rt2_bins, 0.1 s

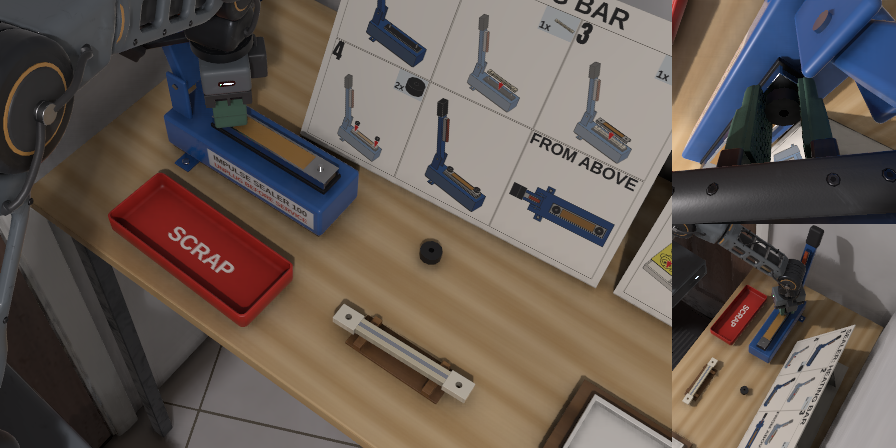R 553 161 91, 0 1 -100, 64 77 0, 24. Camera 107 -375 815, 45 37 -81, 65 -76 2

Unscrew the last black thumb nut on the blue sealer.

0 128 128 128 128 128 92 150
